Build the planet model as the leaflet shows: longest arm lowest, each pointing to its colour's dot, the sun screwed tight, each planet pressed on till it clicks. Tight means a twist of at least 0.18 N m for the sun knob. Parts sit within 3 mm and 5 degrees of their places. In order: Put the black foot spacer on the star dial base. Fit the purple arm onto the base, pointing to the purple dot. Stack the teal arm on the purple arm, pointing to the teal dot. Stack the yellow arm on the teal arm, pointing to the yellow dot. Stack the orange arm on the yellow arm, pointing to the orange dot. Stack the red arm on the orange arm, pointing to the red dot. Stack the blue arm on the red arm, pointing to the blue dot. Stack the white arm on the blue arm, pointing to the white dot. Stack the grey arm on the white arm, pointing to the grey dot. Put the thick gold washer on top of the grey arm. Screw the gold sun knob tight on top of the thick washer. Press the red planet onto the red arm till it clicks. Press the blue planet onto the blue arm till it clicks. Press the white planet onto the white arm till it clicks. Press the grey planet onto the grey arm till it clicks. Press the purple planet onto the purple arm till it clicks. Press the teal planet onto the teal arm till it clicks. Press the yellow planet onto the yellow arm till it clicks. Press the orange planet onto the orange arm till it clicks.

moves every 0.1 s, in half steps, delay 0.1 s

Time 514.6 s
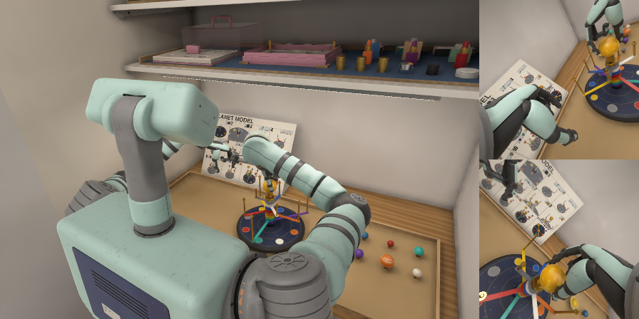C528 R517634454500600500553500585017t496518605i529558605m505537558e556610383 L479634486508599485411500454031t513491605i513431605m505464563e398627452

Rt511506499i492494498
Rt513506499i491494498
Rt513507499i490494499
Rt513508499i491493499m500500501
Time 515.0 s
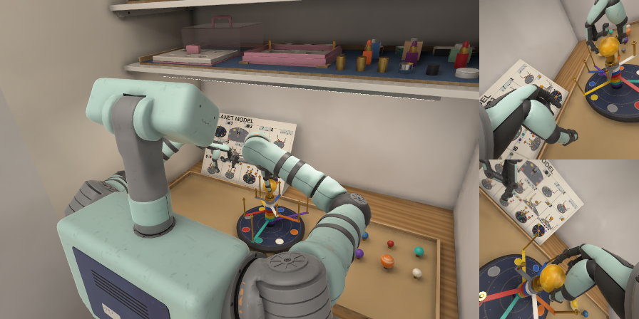C528 R517634454500600500553500585023t503514605i522562605m505537558e556610383 L479634486508599485411500454031t513491605i513431605m505464563e398627452

Rt512510499i492492499
Rt510510498
R501498497t505499500i496501500
Rt502496500i498504500
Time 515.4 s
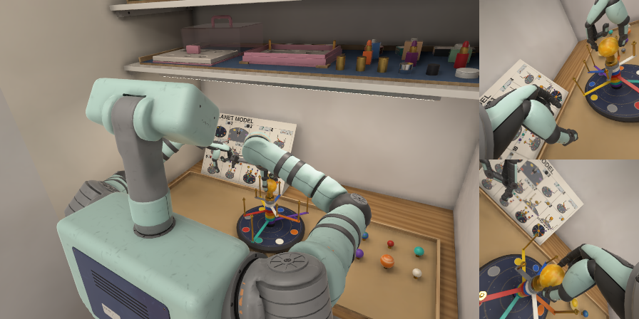C528 R517634454500600500553500585026t514512605i512564606m505537559e556610383 L479634486508599485411500454031t513491605i513431605m505464563e398627452

Rt500496500
Rt495497500i505503500
Rt487500500i512500500
Rt481504500i518496500
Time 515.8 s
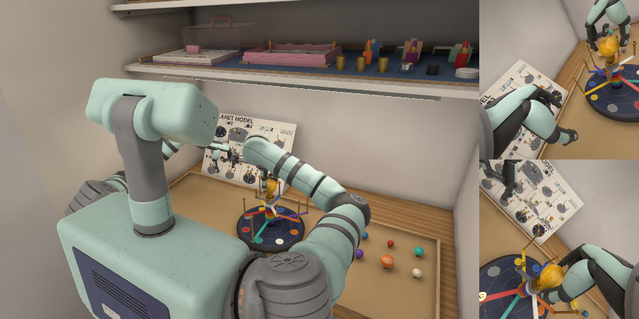C528 R517634454500600500553500585032t512508605i513568606m505537559e556610383 L479634486508599485411500454031t513491605i513431605m505464563e398627452

Rt483507499i517493500
Rt491509499i509492499
Rt500511500i500490499
Rt506513500i495488498
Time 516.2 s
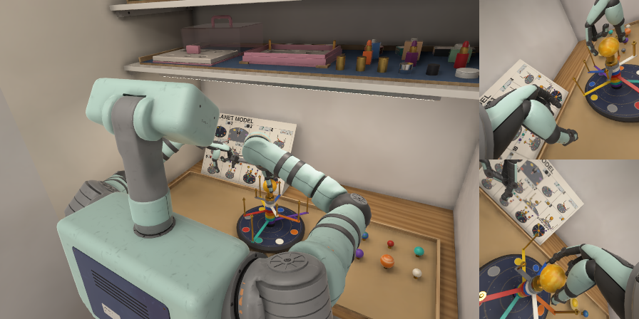C528 R517634454500600500553500585022t494515604i531561606m505537559e556610383 L479634486508599485411500454031t513491605i513431605m505464563e398627452

Rt508509501i494491499
Rt509507501
Ri494493499
Rt510506500i492494498
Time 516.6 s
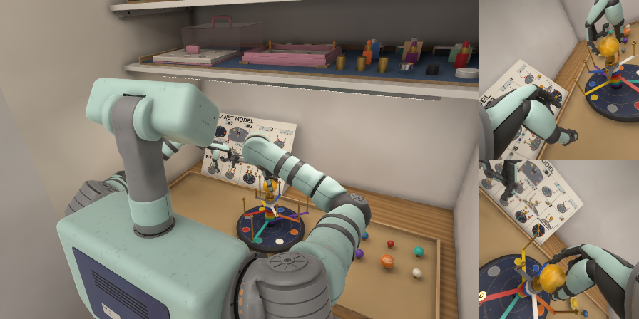C528 R517634454500600500553500585018t497518605i529559606m505537559e556610383 L479634486508599485411500454031t513491605i513431605m505464563e398627452

Rt512506499i491494498
Rt513506499i490494498
Rt513508498i491493498
Rt513509499i492492499
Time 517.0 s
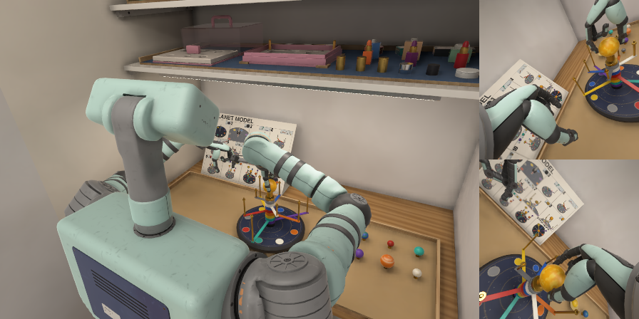C528 R517634454500600500553500585024t505513605i520563606m505537559e556610383 L479634486508599485411500454031t513491605i513431605m505464563e398627452

Ri494491499
Rt506500500i495500500
Rt503498500i497503500
Rt502496500i499505500
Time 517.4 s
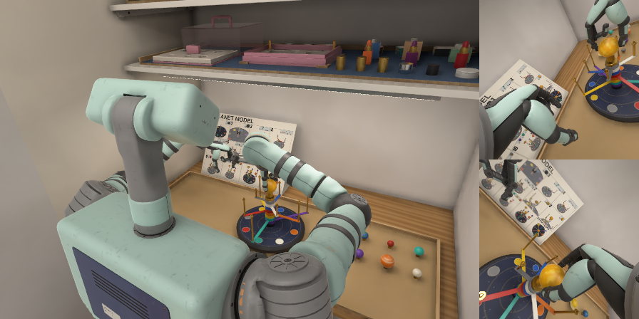C528 R517634454500600500553500585027t514511605i512565606m505537559e556610383 L479634486508599485411500454031t513491605i513431605m505464563e398627452

Rt498497500i502504500
Rt491499500i510501500
Rt483503500i516497500
Rt481506499i518493500
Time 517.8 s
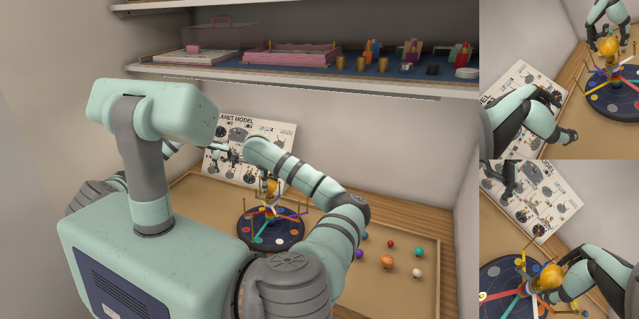C528 R517634454500600500553500585032t510508605i517568606m505537559e556610383 L479634486508599485411500454031t513491605i513431605m505464563e398627452

Rt487508499i512492499
Rt496510500i503491499
Rt504512501i497489499
Rt507512501i494489499
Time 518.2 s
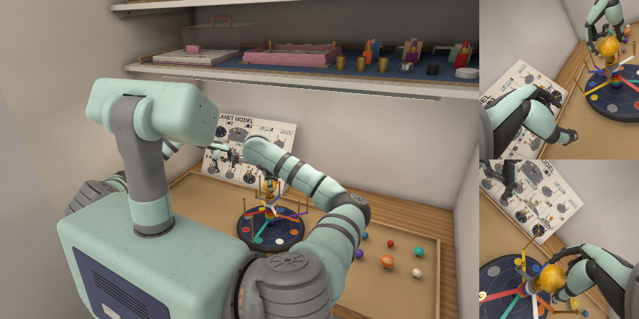C528 R517634454500600500553500585019t495517605i530559605m505537559e556610383 L479634486508599485411500454031t513491605i513431605m505464563e398627452

Rt508507501i495492499
Rt509506500i494493498
Rt510506500i493494498
Rt512506499i492494498
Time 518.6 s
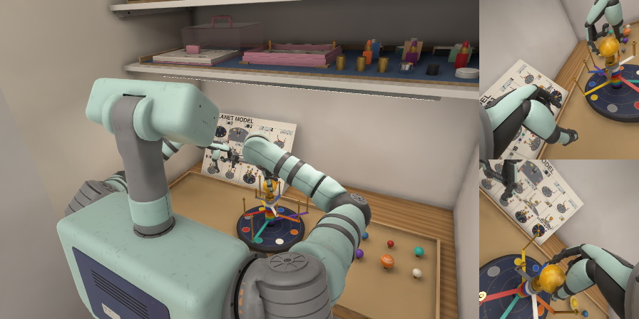C528 R517634454500600500553500585018t497517605i528559606m505537559e556610383 L479634486508599485411500454031t513491605i513431605m505464563e398627452

Rt513506499i491494498
Rt513507499i490494499
Rt513509499i491493499
Rt511510499i492491499
